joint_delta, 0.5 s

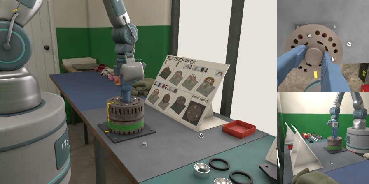R joints -31 24 132 -6 24 -149, 370 188 137, 1 -4 -100, 10 -99 5, 43. Torso joints 255. Camera 328 -632 399, 10 96 -27, 99 -11 0

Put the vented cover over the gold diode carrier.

R500503501501495499490
